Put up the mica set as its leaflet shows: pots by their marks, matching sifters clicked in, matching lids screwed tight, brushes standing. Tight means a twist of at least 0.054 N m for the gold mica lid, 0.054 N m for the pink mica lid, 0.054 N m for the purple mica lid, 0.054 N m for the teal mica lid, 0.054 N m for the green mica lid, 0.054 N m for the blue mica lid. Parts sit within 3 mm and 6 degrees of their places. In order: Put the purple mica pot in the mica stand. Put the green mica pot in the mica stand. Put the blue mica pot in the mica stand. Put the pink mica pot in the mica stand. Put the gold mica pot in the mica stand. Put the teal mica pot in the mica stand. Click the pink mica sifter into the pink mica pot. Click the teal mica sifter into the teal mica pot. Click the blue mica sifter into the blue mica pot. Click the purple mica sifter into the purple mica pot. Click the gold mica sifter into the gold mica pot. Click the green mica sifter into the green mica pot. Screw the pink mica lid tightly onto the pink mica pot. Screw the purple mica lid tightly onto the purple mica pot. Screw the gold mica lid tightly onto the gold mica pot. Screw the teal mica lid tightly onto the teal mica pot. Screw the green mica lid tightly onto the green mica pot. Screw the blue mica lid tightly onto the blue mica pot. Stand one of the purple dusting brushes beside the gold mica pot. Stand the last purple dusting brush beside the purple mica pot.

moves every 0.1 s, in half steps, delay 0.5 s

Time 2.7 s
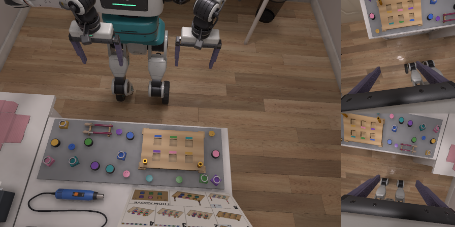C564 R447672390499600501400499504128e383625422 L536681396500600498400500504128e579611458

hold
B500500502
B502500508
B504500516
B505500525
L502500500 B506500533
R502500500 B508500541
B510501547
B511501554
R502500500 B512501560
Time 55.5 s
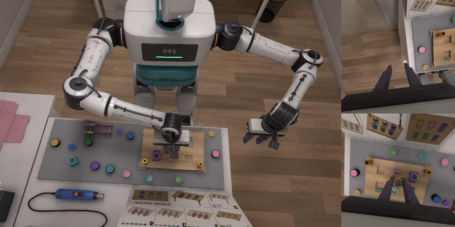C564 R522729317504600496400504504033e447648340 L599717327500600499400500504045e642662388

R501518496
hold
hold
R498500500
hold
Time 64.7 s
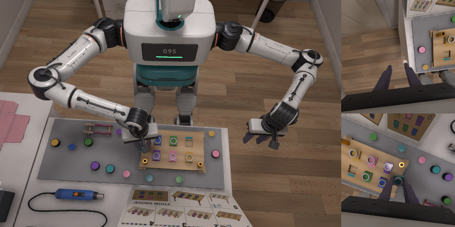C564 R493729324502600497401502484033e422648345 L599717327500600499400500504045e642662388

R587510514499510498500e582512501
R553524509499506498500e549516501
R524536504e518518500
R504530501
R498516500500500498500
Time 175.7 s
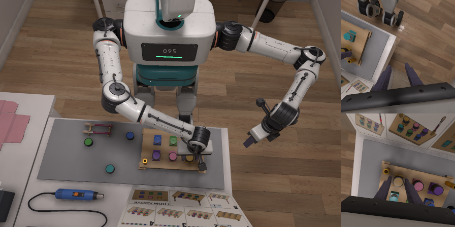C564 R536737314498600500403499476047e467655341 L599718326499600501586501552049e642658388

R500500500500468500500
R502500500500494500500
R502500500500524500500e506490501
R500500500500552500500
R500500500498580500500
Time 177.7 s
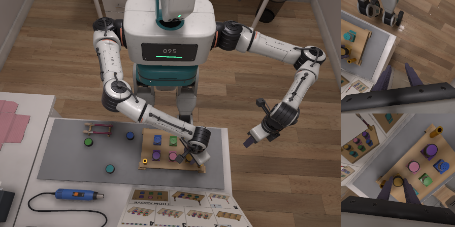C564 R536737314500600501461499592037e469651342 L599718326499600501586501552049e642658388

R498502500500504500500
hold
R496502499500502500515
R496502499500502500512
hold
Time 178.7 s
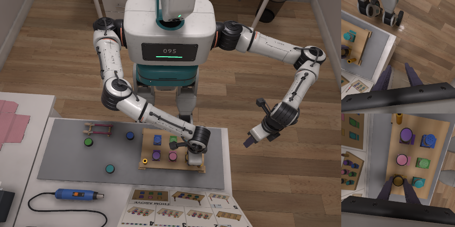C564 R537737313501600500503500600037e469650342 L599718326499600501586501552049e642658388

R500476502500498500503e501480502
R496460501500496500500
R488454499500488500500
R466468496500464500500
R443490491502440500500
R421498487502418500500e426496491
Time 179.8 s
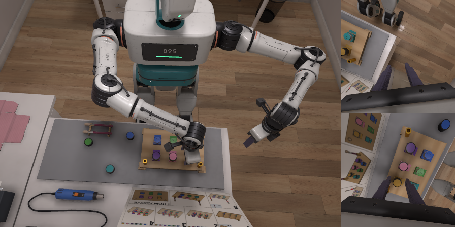C564 R529728313501600501477500597052e461645341 L599718326499600501586501552049e642658388

R398502486501396502500
R398502488501398502500e422506525
R394502487500398502500e425502530
R394500487500396502500
R396500486501396502500
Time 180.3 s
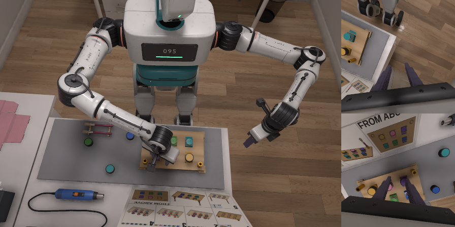C564 R499728309500600501404500529052e431646342 L599718326499600501586501552049e642658388

R403498483501398502500
R411506487500406500500e449510533
R422520492500420500500e458510529
R448540496500446502500
R472554497500470502500
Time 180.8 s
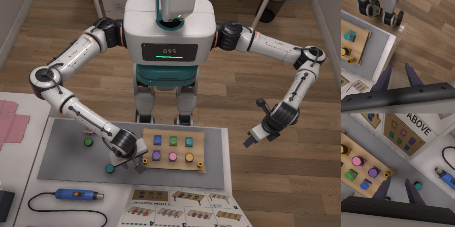C564 R473728306499600500416499446052e413648349 L599718326499600501586501552049e642658388

R488544499
R496524499
hold
hold
R500500500
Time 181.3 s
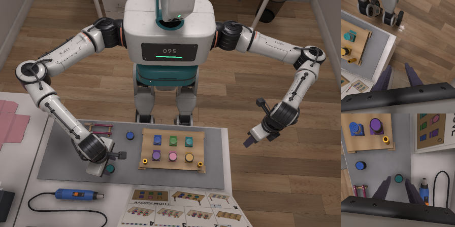C564 R451733302499600499478499402052e401652357 L599717326499600501586501552049e642658388

hold
hold
R500504498
R501508496
R501516496500498500500
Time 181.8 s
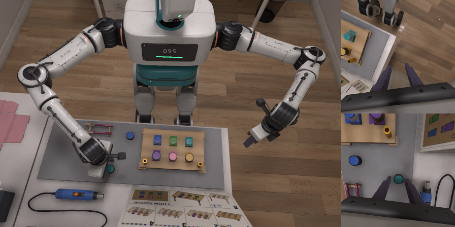C564 R450739302498600499483499401052e401655357 L599718326499600501586501552049e642658388

R500520498
R500516498
R502508499500500500476
hold
R502502500500502500500
hold
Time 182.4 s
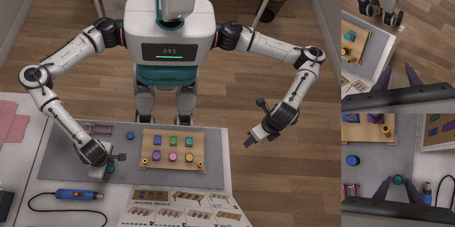C564 R450742302498600499484499401052e401656356 L599718326499600501586501552049e642658388

R500500500
hold
hold
hold
hold
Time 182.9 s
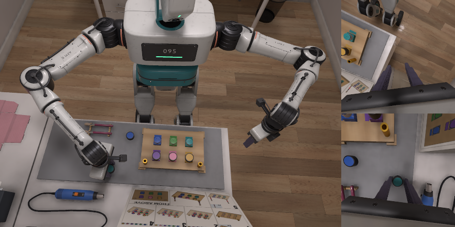C564 R450743302498600499483499401036e402657356 L599718326499600501586501552049e642658388

R500488502
R501474502500496500500
R515448508500484500500
R534428514500466500500e506462499
R562434523500440500500
R587456533502416500500
R598478538501404502500
R602492538500400500500e553492467
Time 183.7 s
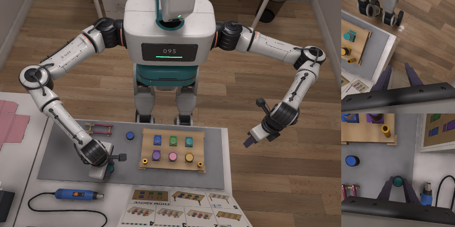C564 R450741302498600499484499401036e401656356 L599718326499600501586501552049e642658388

R604496537500398498500e559494467
R603496535500398498500e567498467
R601500532500398500500e569504469
R601502532500396500500e572508472
R601502532500396498500e578506475
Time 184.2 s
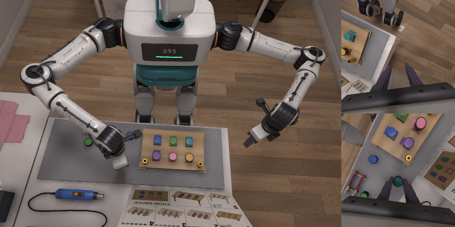C564 R471727309498600498553499415036e411649350 L599718326499600501586501552049e642658388

R601500532500398498500e581504480
R603500535500398500500
R602502537500398500500
R596502535500400498500
R589504533500408498500e580508500
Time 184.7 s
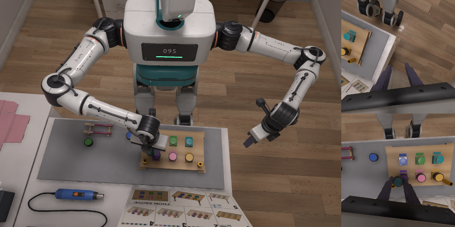C564 R499726318500600498600500496036e431650342 L599718326499600501586501552049e642658388

R570504527500428498500e567502504
R549506518500450498500
R527516508500474498500
R510526502
R502520500
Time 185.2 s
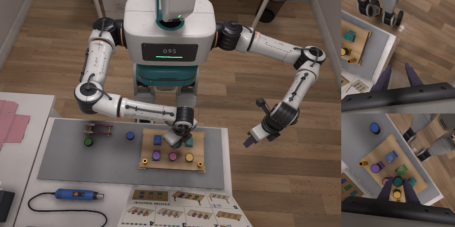C564 R525727327501600500568500574036e451653339 L599718326499600501586501552049e642658388

hold
hold
hold
hold
hold
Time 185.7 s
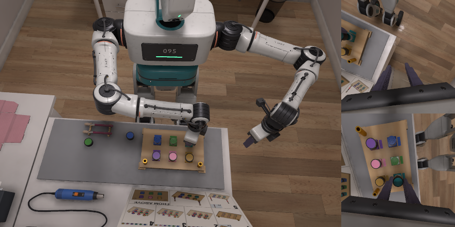C564 R536731332501600501533499594036e462655340 L599718326499600501586501552049e642658388

hold
R500502498498500500500
R503504497
R502508499
R500510500
R498512500
R498512500
R500512500
R502512500
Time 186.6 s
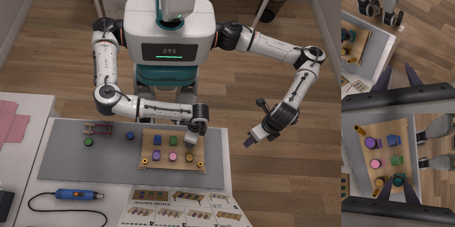C564 R537732331501600500533500594036e462656340 L599718326499600501586501552049e642658388

R502510500
hold
R500504500
hold
hold
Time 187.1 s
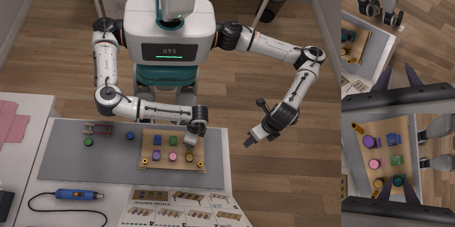C564 R537735331501600500533500594036e462658340 L599718326499600501586501552049e642658388

R500506500500524500500
R500506500500554500500
R500504500500584500500e502496500
R500504500500606500500
R499504498500616500500e502494500
R499504498500618500500
R499504498500618500500
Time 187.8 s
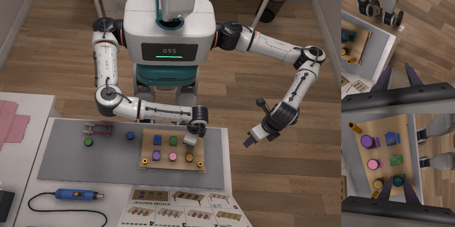C564 R537735331502600500540500592036e462658340 L599718327499600501586501552049e642658388

R499504498500618500500e502494500
R499504498500618500500
R496504499500618502500e504492501
R496504499500618502500
R496504499500618500500e502492500
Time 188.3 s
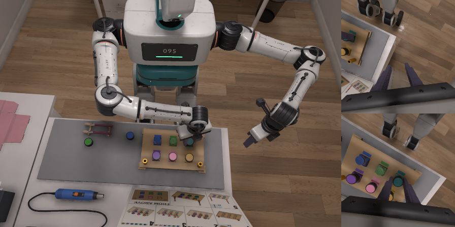C564 R537735331502600499598499521036e462657340 L599718327499600501586501552049e642658388

R498504500500618500500
R498504500500618500500
R498504500500618500500e504494501
R498504501502618500500
R498504501502618500500e501488502
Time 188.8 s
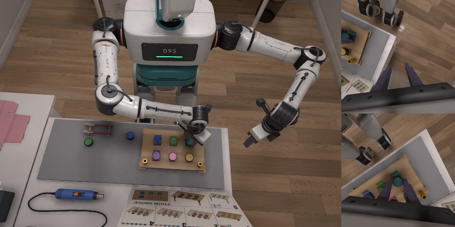C564 R536736331500600498555498416036e463655340 L599718326499600501586501552049e642658388

R498504501500618500500
R498504501500618500500
R498504501500618500500e506490501
R498504501502618500500
R500504502500618500500e503488503
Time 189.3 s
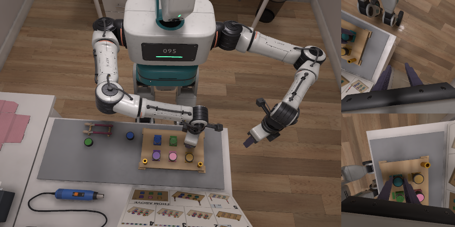C564 R536736331499600499450499413036e463653340 L599718326499600501586501552049e642658388

R500504502500618498500
R500504502500618498500e503484503
R500504500500618500500
R500504500500612500514
R500504500500592500510
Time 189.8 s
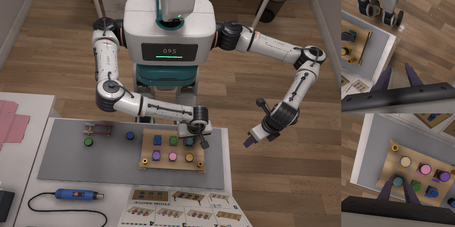C564 R536736332499600501400499505036e464650341 L599718326499600501586501552049e642658388

R500504500500566500500e503490503
R500504500498536500500
hold
hold
hold
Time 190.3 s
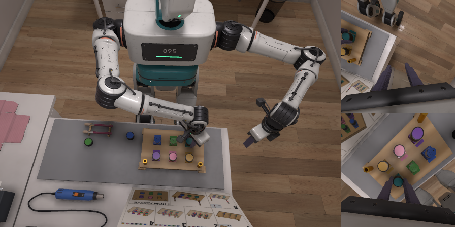C564 R537736332501600501456499590036e465647341 L599718327499600501586501552049e642658388

hold
hold
R500500500500474500500
R500500500500446500500
R500500500502422500500
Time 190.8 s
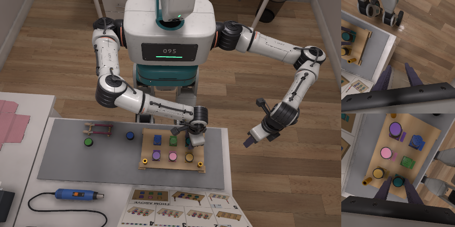C564 R537736332501600500477500597046e465646342 L599718326499600501586501552049e642658388

R500500500502404500500e499510498
R500500500500396500500
R500500500498394500500
R498500500500394502500
R498500500500394502500e498506500
R500500500500394500500
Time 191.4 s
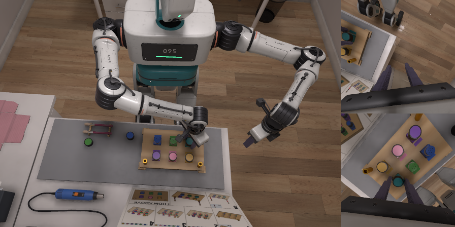C564 R537736332501600501437499577046e465648341 L599718326499600501586501552049e642658388

R500500500500394500500
R500500500500392502500e502510499
R500498500500392502500
R500498502500394500500e496504499
R500500502500398500488
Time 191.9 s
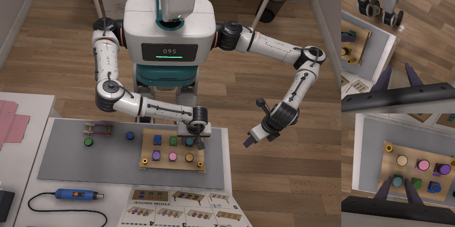C564 R536736332499600500402499479046e463651340 L599718327499600501586501552049e642658388

R500500500500416502500
R500500498500438502500
R500502498500466500500
R500502498500494500500
R500500500500524500500e504492501
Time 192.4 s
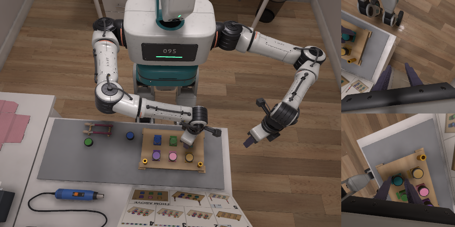C564 R535736332499600499465499406046e462653340 L599718326499600501586501552049e642658388

R500502500500552500500
R502502500500582500500
R502502500500604498497e504492501
R500502500499614498500
R500502498498616500500
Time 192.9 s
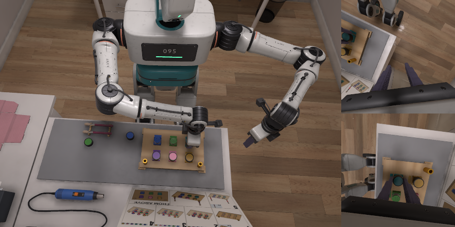C564 R535736331498600499486499401036e463654340 L599717326499600501586501552049e642658388

R500502498500616500500e501490502
R500502498500616500500
R499502498500616500500
R499502498500614500500e501486502
R499502498498614500500
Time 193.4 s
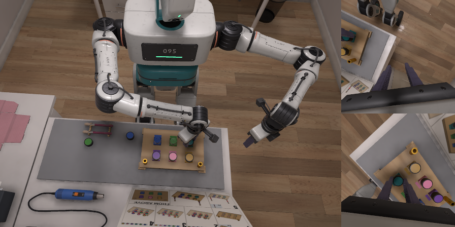C564 R536736332499600500412499453036e463652340 L599718327499600501586501552049e642658388

R498502500498614500500
R498502500498602500500e501488502
R498504500500584500500
R498502500500564500507
R500502502500546500506e503490503
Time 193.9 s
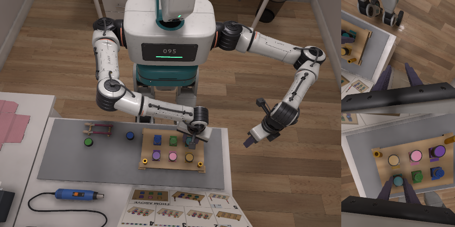C564 R537736332500600502412499547036e464650341 L599717326499600501586501552049e642658388

R500502502500524500500
R500502502500508500500
hold
hold
hold
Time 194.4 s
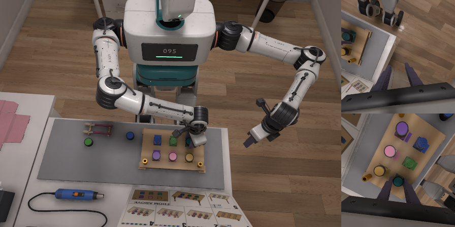C564 R537737332501600500470500595037e465647341 L599718326499600501586501552049e642658388

hold
R500502502502500500514
R500502502502500500513
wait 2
R502492499
R502480499
R498470500500498500503
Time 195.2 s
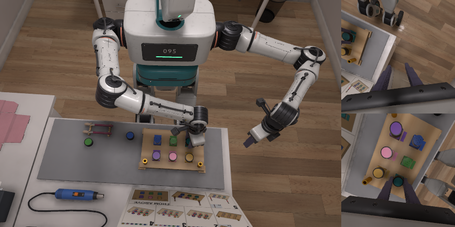C564 R537737332501600500476500597036e465646341 L599718326499600501586501552049e642658388

R492464498500494500500
R476470498500478500500
R453484499500452500500
R430498500500428500500e432494494
R414502500500410500500e417496497
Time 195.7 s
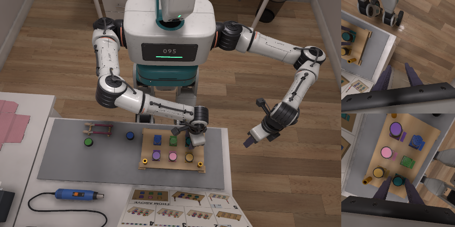C564 R537734332501600501476499597049e465645342 L599718326499600501586501552049e642658388

R407500501500400502500e407502501
R405500502501398502500e408508505
R405502502501398502500e409510511
R407504503501396502500e411508518
R405502502501396502500e412508524
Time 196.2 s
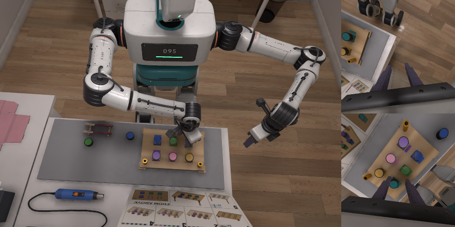C564 R525729332501600501438500579052e449642341 L599718326499600501586501552049e642658388

R401500501500396502500e410508532
R401502501500396502500e415510537
R405502500500396502500e420510543
R406498498501396502500
R404496498501396502500
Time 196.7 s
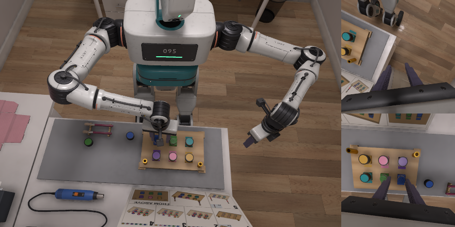C564 R501730332500600501400500503052e429644343 L599718326499600501586501552049e642658388

R404498498500396502500
R402500497500396502500e433508564
R402502497500396502500
R404500496500396502500
R404500498500398502500
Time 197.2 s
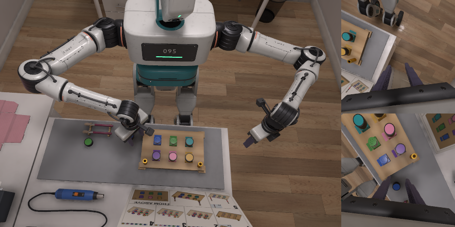C564 R474730332499600500441499419052e404647355 L599718326499600501586501552049e642658388

R405500500500400502500
R409502501500404502500e467508562
R414506500500410502500
R431516498500428502500
R459538501500456502500
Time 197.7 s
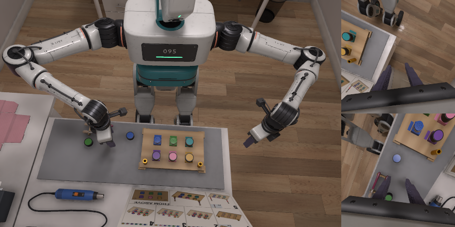C564 R445729331500600498543499410052e384652377 L599718326499600501586501552049e642658388

R481546502500478502500
R492534500
R498518500
R500508500
hold
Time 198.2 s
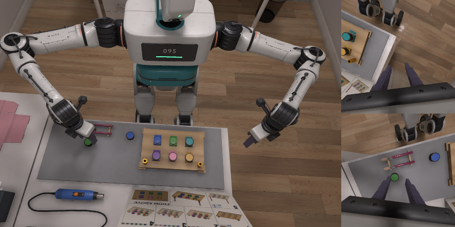C564 R424732331501600498594499466052e377656390 L599718327499600501586501552049e642658388

hold
hold
hold
R500504500
R500508500
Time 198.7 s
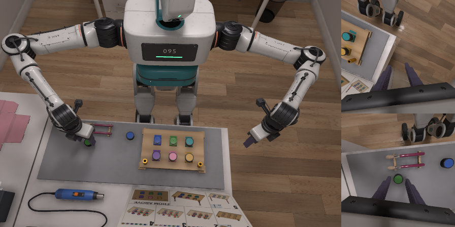C564 R422739331500600498596499471052e377657390 L599718326499600501586501552049e642658388

R500516500
R500520498
R500518498
R500510498500500498476
R502504500
R501502502500500500500
hold
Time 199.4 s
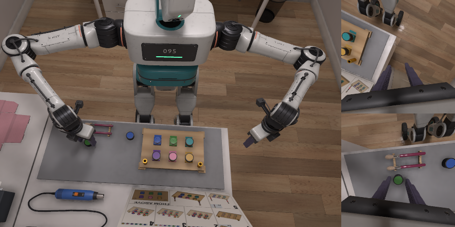C564 R422741331500600498596499471052e377657390 L599718326499600501586501552049e642658388

hold
hold
hold
hold
R500488500
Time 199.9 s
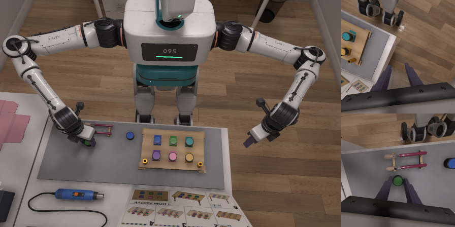C564 R423743331500600498596499471037e377658389 L599718326499600501586501552049e642658388

R502474499500498500500
R521450499500490500500
R548436499500480500500
R582446499500466500500e524470450
R609470501502452500500
R618488503502444500500
R622498506500440500500
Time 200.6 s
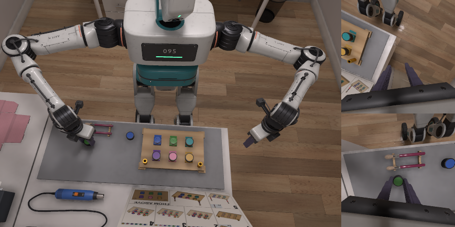C564 R423739331501600498596499473036e377658389 L599718326499600501586501552049e642658388

R626500505500440498500e570484414
R630500506500440498500e582484415
R631502502500440498500e591492419
R630502500500440498500e600494427
R628500497499440498500
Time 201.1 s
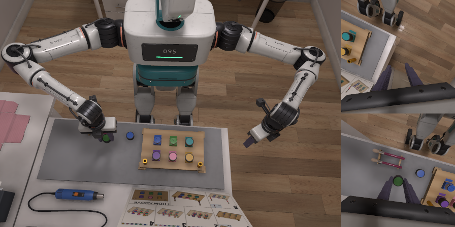C564 R453730331500600499598500519036e389651369 L599718326499600501586501552049e642658388

R628498497499440498500
R630498498500442498500
R626498499500446498500e615506468
R603494498499456498500e595500481
R572494499499468498500e568500491
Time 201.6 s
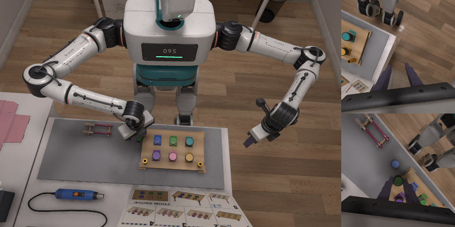C564 R485730332500600500576500565036e410648351 L599718326499600501586501552049e642658388

R538502497499482498500
R513510497
R500510498
R499506498500500500500
hold
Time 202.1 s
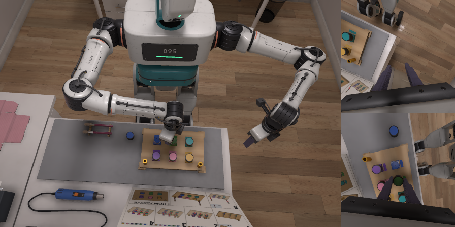C564 R518729332501600501534499594036e444649340 L599718326499600501586501552049e642658388

hold
hold
hold
hold
R498504500
